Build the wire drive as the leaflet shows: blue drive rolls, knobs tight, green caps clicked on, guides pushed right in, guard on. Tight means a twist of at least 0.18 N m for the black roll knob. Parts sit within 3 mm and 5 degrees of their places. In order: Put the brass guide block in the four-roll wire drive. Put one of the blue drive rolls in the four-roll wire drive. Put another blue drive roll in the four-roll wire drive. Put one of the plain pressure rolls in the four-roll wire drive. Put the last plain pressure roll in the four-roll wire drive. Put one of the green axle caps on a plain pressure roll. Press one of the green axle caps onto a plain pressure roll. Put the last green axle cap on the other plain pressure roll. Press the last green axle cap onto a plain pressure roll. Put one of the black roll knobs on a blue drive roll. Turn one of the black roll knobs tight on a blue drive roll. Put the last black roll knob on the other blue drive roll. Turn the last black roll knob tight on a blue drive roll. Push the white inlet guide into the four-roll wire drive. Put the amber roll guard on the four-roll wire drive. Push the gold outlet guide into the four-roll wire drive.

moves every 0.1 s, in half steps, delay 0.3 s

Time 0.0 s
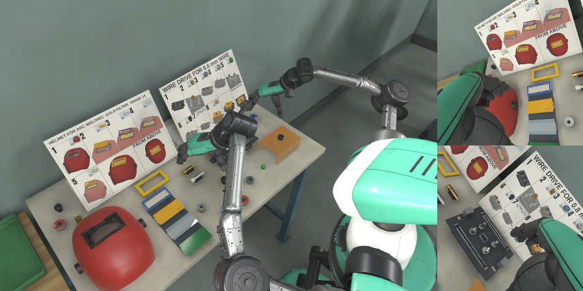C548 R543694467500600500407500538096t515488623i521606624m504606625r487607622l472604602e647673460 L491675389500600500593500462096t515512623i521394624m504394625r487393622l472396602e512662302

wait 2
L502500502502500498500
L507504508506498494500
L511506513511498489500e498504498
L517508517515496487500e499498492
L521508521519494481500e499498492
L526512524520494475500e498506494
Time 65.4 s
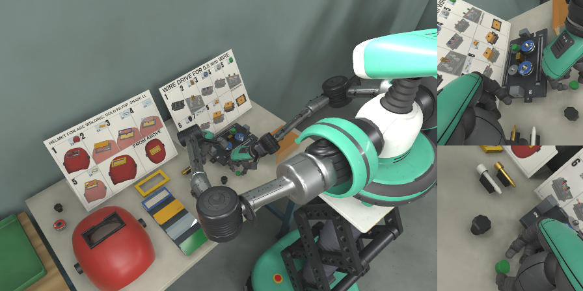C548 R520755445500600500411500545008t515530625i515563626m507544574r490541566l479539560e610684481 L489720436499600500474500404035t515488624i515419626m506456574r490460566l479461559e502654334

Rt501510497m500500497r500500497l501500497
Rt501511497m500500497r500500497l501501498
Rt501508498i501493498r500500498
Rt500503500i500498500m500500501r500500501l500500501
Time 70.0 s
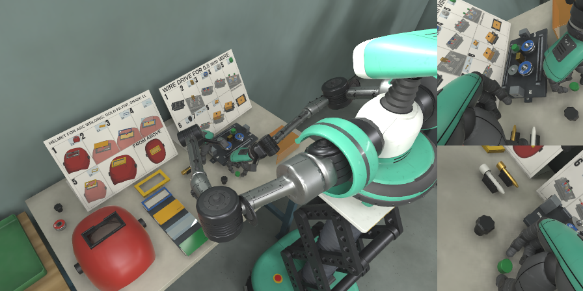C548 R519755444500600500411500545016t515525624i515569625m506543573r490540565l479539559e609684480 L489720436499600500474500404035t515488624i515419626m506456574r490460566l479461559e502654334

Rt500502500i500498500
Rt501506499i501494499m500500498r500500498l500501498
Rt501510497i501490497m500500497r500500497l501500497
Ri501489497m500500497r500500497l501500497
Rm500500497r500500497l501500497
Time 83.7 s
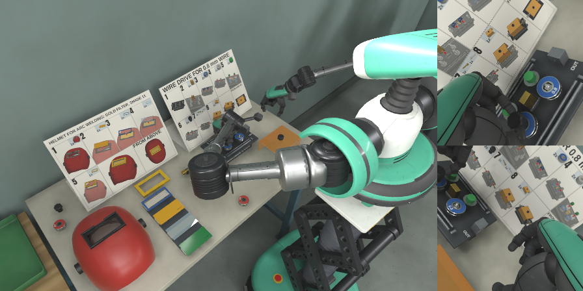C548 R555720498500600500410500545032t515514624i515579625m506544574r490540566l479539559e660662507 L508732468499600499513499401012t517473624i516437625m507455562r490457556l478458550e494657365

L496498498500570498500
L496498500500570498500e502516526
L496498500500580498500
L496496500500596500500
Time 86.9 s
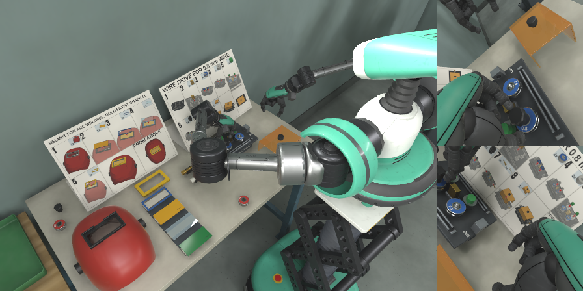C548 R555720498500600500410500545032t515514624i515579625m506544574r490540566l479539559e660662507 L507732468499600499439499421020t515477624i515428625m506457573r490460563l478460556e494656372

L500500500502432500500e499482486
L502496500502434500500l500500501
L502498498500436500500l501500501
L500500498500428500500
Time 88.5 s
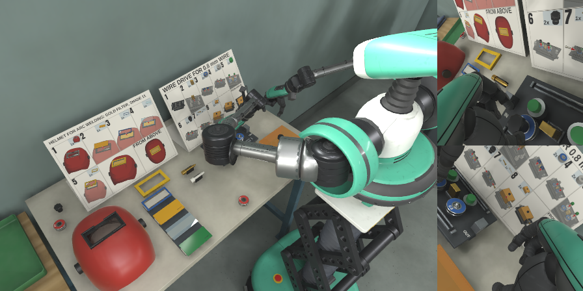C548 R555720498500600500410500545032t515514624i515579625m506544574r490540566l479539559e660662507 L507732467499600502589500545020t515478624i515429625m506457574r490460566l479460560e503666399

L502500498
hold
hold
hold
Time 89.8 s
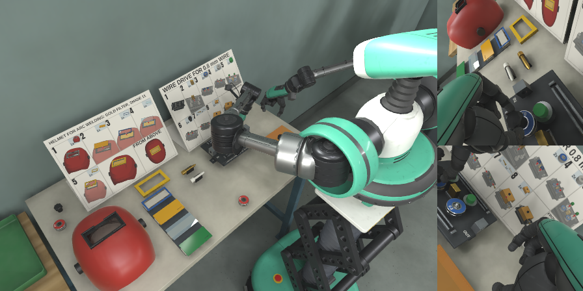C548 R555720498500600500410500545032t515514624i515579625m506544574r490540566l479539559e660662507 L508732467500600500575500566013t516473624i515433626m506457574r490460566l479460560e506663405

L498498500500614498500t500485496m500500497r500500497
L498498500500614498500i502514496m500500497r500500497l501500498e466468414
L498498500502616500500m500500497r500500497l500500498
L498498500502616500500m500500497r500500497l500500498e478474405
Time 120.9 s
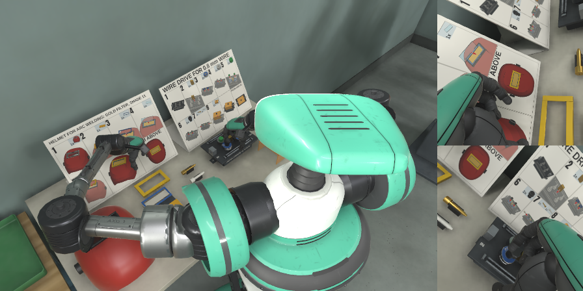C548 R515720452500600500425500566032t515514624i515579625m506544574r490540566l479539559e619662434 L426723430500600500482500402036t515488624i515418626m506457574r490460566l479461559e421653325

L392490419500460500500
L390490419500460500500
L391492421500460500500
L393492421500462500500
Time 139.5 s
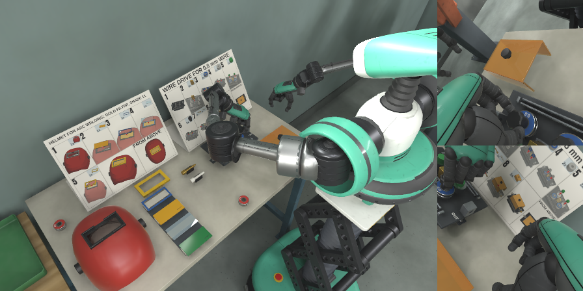C548 R564721506500600500410500544032t515514624i515579625m506544574r490540566l479539559e670661508 L522732480500600501400500507011t516472624i516436626m507455563r490457556l478458551e508666408

hold
L502500500498506502500
hold
hold
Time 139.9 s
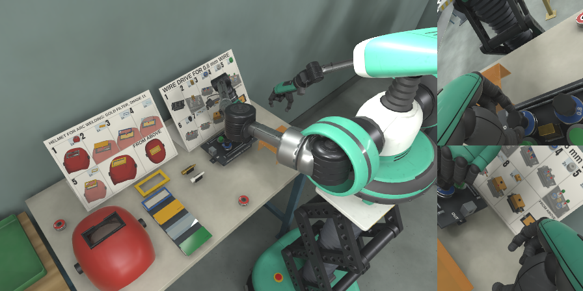C548 R565721506500600500410500544032t515514624i515579625m506544574r490540566l479539559e670661508 L522732480501600500420500560012t516472624i516435626m507455563r490457556l478458551e518664420

L500500500498494500500t499491498i501509498
L500500500498490500500t500497499i500503499
L500500500500482500500t500501500i500499500
L500500500500470502500t501502500i500499500
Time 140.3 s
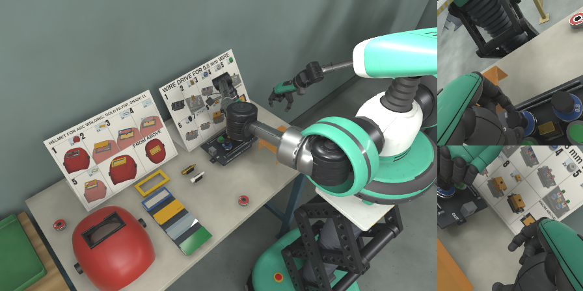C548 R564721506500600500410500544032t515514624i515579625m506544574r490540566l479539559e670661508 L522732480500600500420500561012t516472624i516435626m507455563r490457556l478458551e517664420

L498500500500434502500t500502500i500498500
L498500500500398502500t500502500i500498500e434500412
L496498498500376500500t500504500i500494500m500501502r500501502l500501501
L498498496500372500500t500503500i500496499m500501506r500502504l500501504e436492380
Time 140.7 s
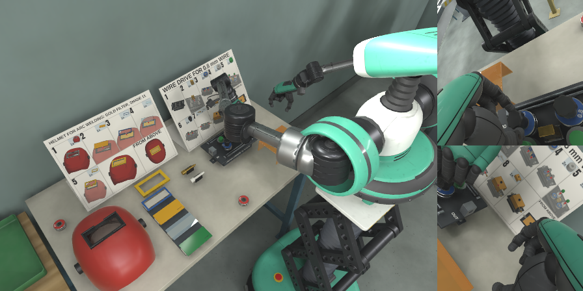C548 R565721506500600500410500544032t515514624i515579625m506544574r490540566l479539559e670661508 L522732480499600500411500546014t516474624i516434626m507455563r490457556l478458551e513665414

L498498498502374500500m499502507r500503505l500501503
L500498500502380500500m499501507r500501506l501501505e461468402
L500498500504398500500i499500500m500500505
L500498500502418500500r500499503l500500503e485456457
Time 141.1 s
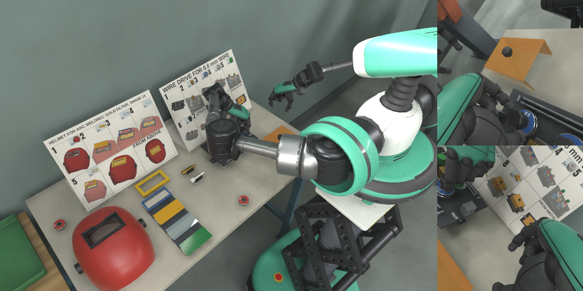C548 R564721506500600500410500544032t515514624i515579625m506544574r490540566l479539559e670661508 L521733480499600499407498464020t516477624i516429625m507456567r490458559l478460553e500663392

L500498500502430500500m500499502r500500502l500500502
L500498500502434500500t499500500i500501500r500500502
L502502496500434500500e497488488
L502500498500434500500r500501501l501500501
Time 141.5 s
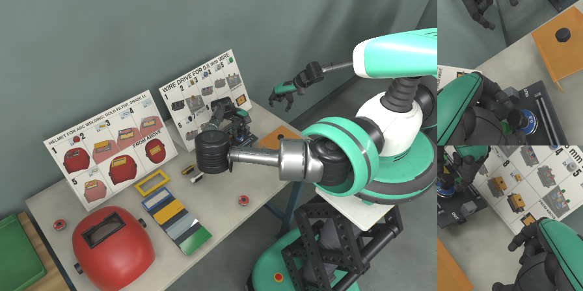C548 R565720506500600500410500544032t515514624i515579625m506544574r490540566l479539559e670660508 L521732480499600499450499413020t516478624i515428625m507457573r490459564l478460557e496655382

L500500500500432500500
L500500500500426502500l500501501
L500498502500410502500
L500498500502396502500e511530541
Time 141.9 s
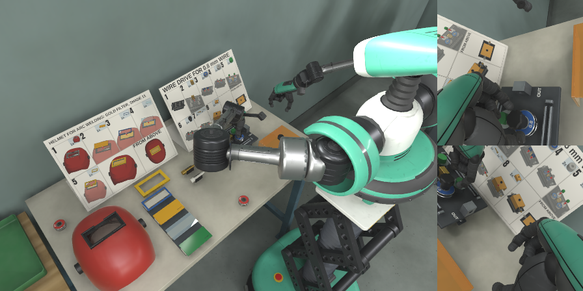C548 R564721506500600500410500544032t515514624i515579625m506544574r490540566l479539559e670660508 L521733479500600499493499400020t515478624i515429625m506456574r490460566l479460559e496654380

L500498500502384502500
L500500500500376502500e530530588
L500500500498372502500
L502500500498372502500
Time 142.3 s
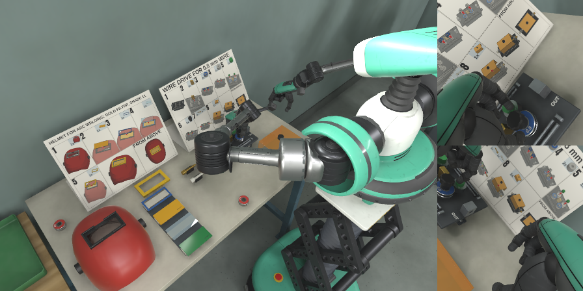C548 R564721506500600500410500544032t515514624i515579625m506544574r490540566l479539559e670661508 L521733479501600500555500416020t515478624i515429625m506456574r490460566l478461560e498660387

L504500498496372502500e558538592
L506500496496372500500e560522588
L506500496496374500500e558490584
L504500498496382500500e553472575
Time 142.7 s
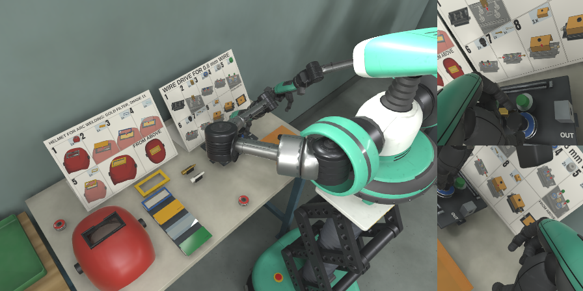C548 R564721506500600500410500544032t515514624i515579625m506544574r490540566l479539559e670661508 L521732480501600501599500490020t515478624i515429625m506456574r490460566l478461560e507667405

L502496500496422500500
L502498500498466500500
hold
hold
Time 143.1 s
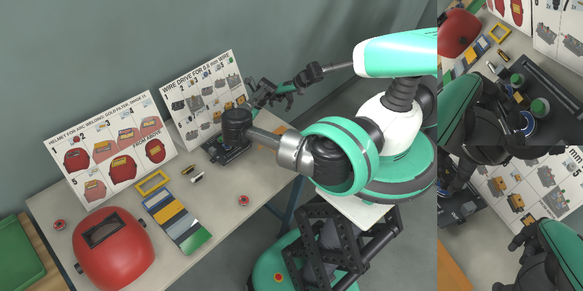C548 R564721506500600500410500544032t515514624i515579625m506544574r490540566l479539559e670661508 L521733479500600501574500567020t515478624i515429625m506456574r490460566l478461560e517665419

hold
hold
L502500500
hold
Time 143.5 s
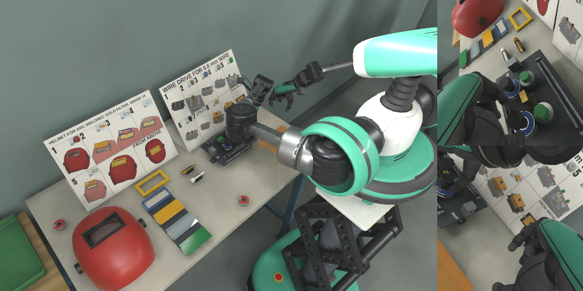C548 R564721506500600500410500544032t515514624i515579625m506544574r490540566l479539559e670661508 L522732479500600500569500572020t515478624i515429625m506456574r490460566l478461560e517665419

hold
hold
L500498500500504500500t500495500i500504500e498488502
L498496500500508500500e496482502
L498496502500510500500i500505500e496482500
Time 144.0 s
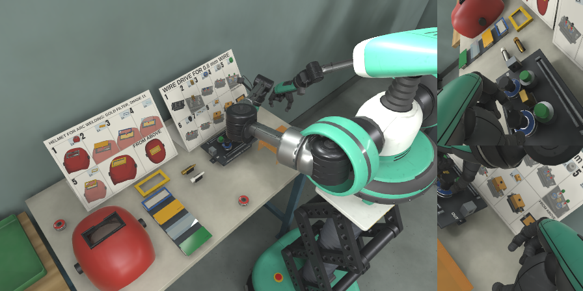C548 R564721506500600500410500544032t515514624i515579625m506544574r490540566l479539559e670661508 L522733479500600500569500572020t515478624i515429625m506456574r490460566l478461560e517665419

L498498500500512498500t500496500i500505500e494484496
L500500500500518498500t500501500i500505500
L500500500500528500500t500497499i500503499
L498500500500560500500t501491498i501509498m500500498r500499498l501499498
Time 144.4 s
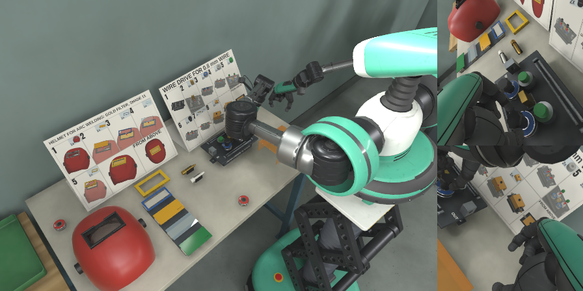C548 R565721506500600500410500544032t515514624i515579625m506544574r490540566l479539559e670661508 L522732479500600500574500567013t515473624i515433626m506456574r490460566l478461560e517662419

L498500500502592500500t501485496i502514495m500500497r500500497e459466459
L498498500502610500500i502514495m500500497r500500497l501499497
L498498500500614500500t501484496i502515496m500500497r500500497
L498498502500614500500m500500497r500500497l501500498
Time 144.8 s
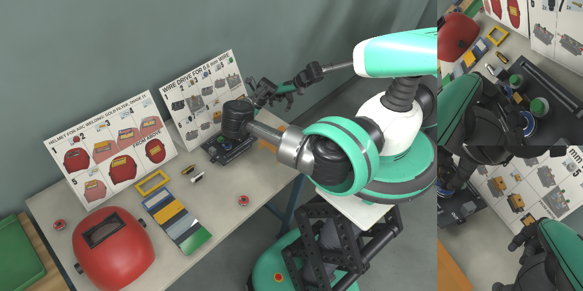C548 R565721506500600500410500544032t515514624i515579625m506544574r490540566l479539559e670661508 L521732479500600500594500533011t515472624i515435625m506456572r490460564l479461558e512658415

L498498502500614498500m500500497r500500497l500500498
L498500502500614498500m500500497r500500497l500500498e460474416
L498500502502614498500
L498500502502614498500m500500497r500499497l500499498e475474423
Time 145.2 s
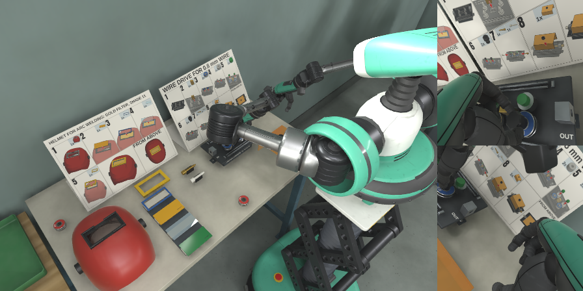C548 R565721506500600500410500544032t515514624i515579625m506544574r490540566l479539559e670661508 L521732479500600499589500455011t515472624i515436625m506456569r490460561l479460555e502652401

L498500502502608498500
L498500502502588498500m500500497l500499498
L498500502502564498500e499468492
L498500502500552498500m500499498r500499499l500499498
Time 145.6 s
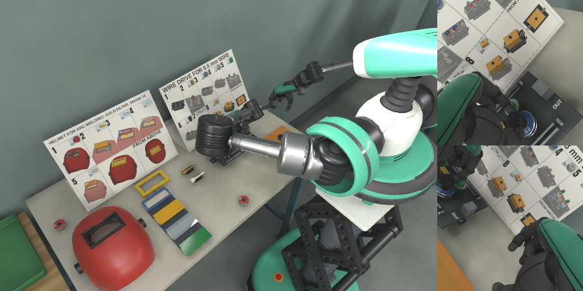C548 R564720506500600500410500544032t515514624i515579625m506544574r490540566l479539559e670661508 L522732480500600499530499405011t515472624i515436625m507456565r490459558l478459553e497647386

L498500502500548500500
L498498502500548500500e502498504
L498500502500548500500r499499499e493536486
L498500502500550498500
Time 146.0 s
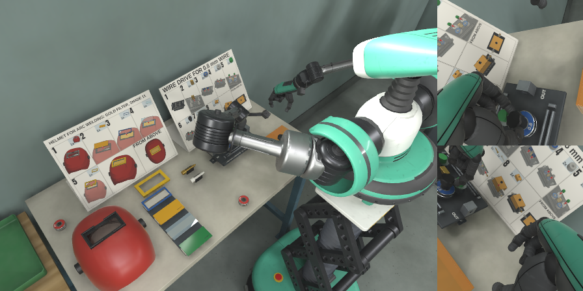C548 R565721506500600500410500544032t515514624i515579625m506544574r490540566l479539559e670661508 L521732480500600499488499401011t515472624i515436625m507455563r490458556l478458551e498640387

L498500502500550498500e495570486
L498500502500552498500e499572492
L498500500500568498500e507578508
L498500500500590498500
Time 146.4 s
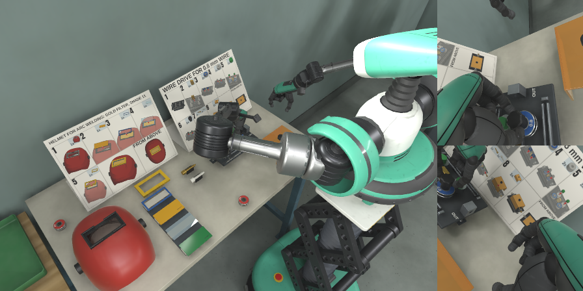C548 R565721506500600500410500544032t515514624i515579625m506544574r490540566l479539559e670661508 L521732480499600500455499410011t516472624i515436625m507455562r490457556l478458550e497649384

L500500500500606498500
L500500500500614498500
L500500500498616498500t498485495i503515495r500499500
L502500500498616498500e560506612
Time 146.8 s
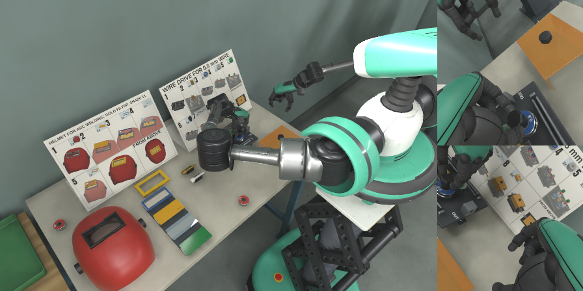C548 R565721506500600500410500544032t515514624i515579625m506544574r490540566l479539559e670661508 L521732480499600500414500450011t517471624i515436626m507455562r490457556l478458550e499662390

L502500500498614500500
L502498498498614500500e575490601
L502498498496582500500
L502498498496540500500
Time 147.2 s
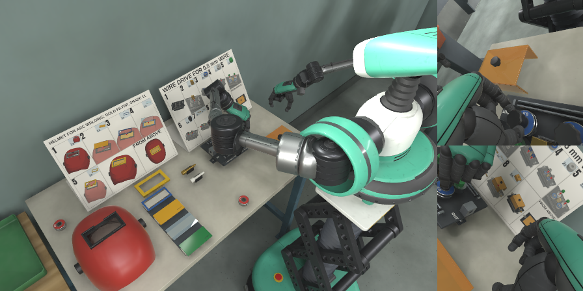C548 R564721506500600500410500544032t515514624i515579625m506544574r490540566l479539559e670661508 L522733480500600501404500528010t516471624i516435626m507455562r490457556l478458550e510664411

hold
L500498498
hold
Lt500487497i502514496
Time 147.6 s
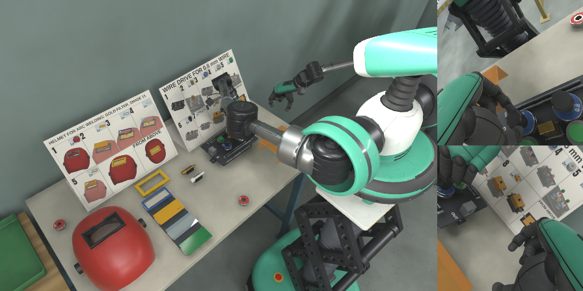C548 R565721506500600500410500544032t515514624i515579625m506544574r490540566l479539559e670661508 L522732480501600500421500561011t516471624i516435625m507455562r490457556l478458550e518663420

L502498500500496500500t500494499i501507499
L502500500500492502500t501500500i500499500
L502502498500484502500t500501500
L500502498500476500500t500501500i500498500
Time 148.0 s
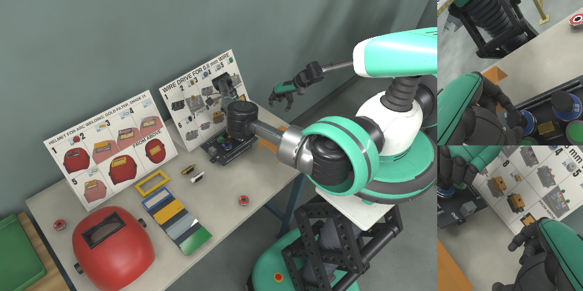C548 R565721506500600500410500544032t515514624i515579625m506544574r490540566l479539559e670661508 L522732480500600500420500560011t515472624i516435626m507455562r490457556l478458550e518663420

L500502500500446500500t500502500i500498500
L498500500500408500500t500503500i500496500e439498424
L496500500500382502500
L496498498502374500500m500500501e430486382
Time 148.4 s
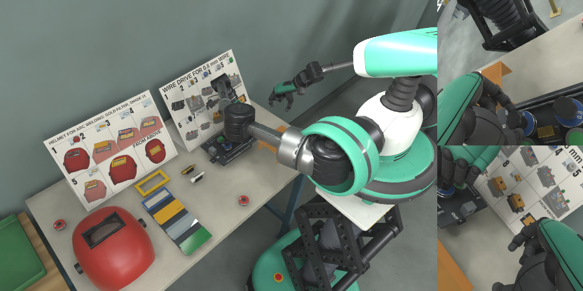C548 R565721506500600500410500544032t515514624i515579625m506544574r490540566l479539559e670661508 L522733480500600500409500543015t515474624i516433626m507455562r490457556l478458550e514664416

L498498498502374500500m500501505r500501502l500501501
L498496498502376500500i499499500m500502507r500502506l501502505
L502496500502392500500m500502508r500501504l501503505e473458424
L502496502504416500500m500500506r500501506l501501506
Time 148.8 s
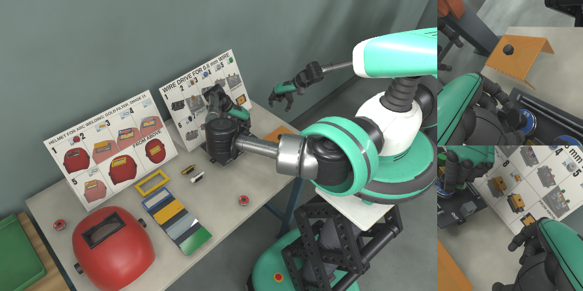C548 R564721506500600500410500544032t515514624i515579625m506544574r490540566l479539559e670661508 L521733480499600499408498461019t515476624i516430626m507455564r490457556l478458551e501661394

L500498502502432500500m500499504r500501505e490450477
L500502500502438500500t500501500m500500502r500502503
L500500498500438500500m500500501r500500502l500500502e497460492
L502496500500440500500r500500501e500480494
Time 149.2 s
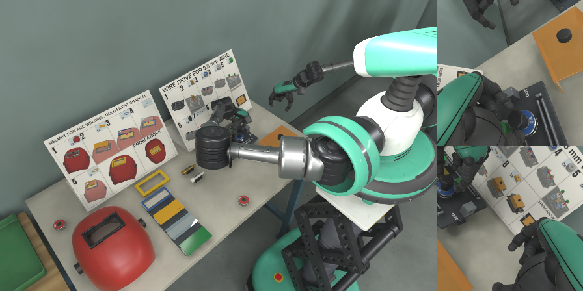C548 R565721506500600500410500544032t515514624i515579625m506544574r490540566l479539559e670661508 L521733480500600499450499413019t515477624i515429626m507457573r490459564l479461557e497653384

L502498498500440500500r500500501
L500500500502438502500
L498500500500430502500m499500501
L498500502500414502500
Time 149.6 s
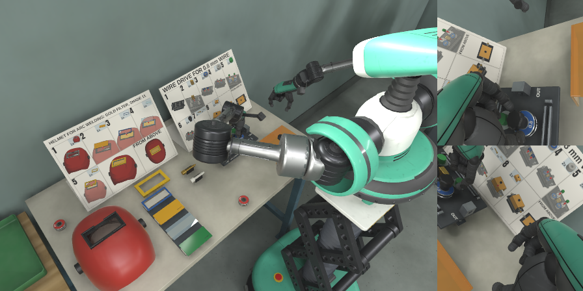C548 R564721506500600500410500544032t515514624i515579625m506544574r490540566l479539559e670661508 L522733480500600499490499401019t515477624i515429626m507457574r490460566l478461559e496648383

L500498502500396502500
L500498500502384502500e518528563
L502498500500376502500
L500500500498372502500e540530596
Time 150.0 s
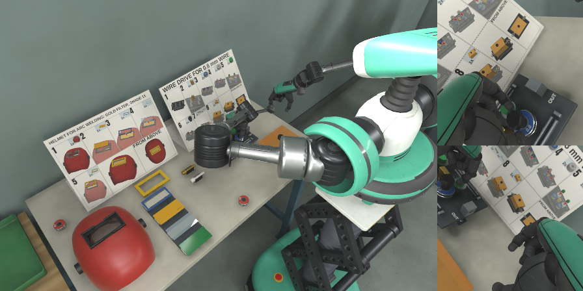C548 R564721506500600500410500544032t515514624i515579625m506544574r490540566l479539559e670661508 L521733480500600499546499411019t515477624i515429626m506457574r490460566l478461559e497655385

L504502498498372502500
L504500498498374502500e556538588
L504500496496374500500
L504500496496372500500e561522576
